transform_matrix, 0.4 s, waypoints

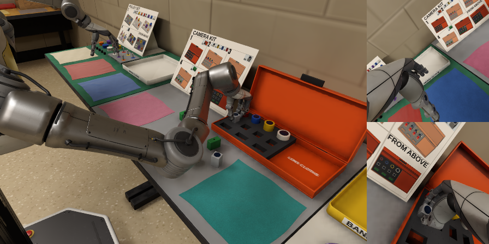R 798 -154 47, 0 0 -100, 100 8 0, 24, tips 15 28 134, 26 68 136, 7 68 135, -11 46 60. L 493 485 179, 0 0 -100, -100 0 0, 104, tips 9 10 133, 25 -112 135, 6 -113 135, -11 -113 131. Base. Camera 174 -764 585, 44 71 -56, 85 -53 0
right matrix: -0.081 0.997 0.001 0.798 0.997 0.081 0.003 -0.154 0.003 0.002 -1.000 0.047; gripper: 0.024; thumb: 0.015 0.028 0.134; index: 0.026 0.068 0.136; middle: 0.007 0.068 0.135; ring: -0.011 0.046 0.060
left matrix: -0.002 -1.000 -0.001 0.493 -1.000 0.002 -0.001 0.485 0.001 0.001 -1.000 0.179; gripper: 0.104; thumb: 0.009 0.010 0.133; index: 0.025 -0.112 0.135; middle: 0.006 -0.113 0.135; ring: -0.011 -0.113 0.131
base: 0.000 0.000 0.000

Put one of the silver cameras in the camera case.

right matrix: -0.081 0.997 0.002 0.799 0.997 0.081 0.003 -0.154 0.003 0.002 -1.000 0.044; gripper: 0.009; thumb: 0.015 0.042 0.131; index: 0.025 0.062 0.134; middle: 0.006 0.062 0.133
left matrix: 0.001 -1.000 -0.001 0.494 -1.000 -0.001 0.001 0.485 -0.001 0.001 -1.000 0.179
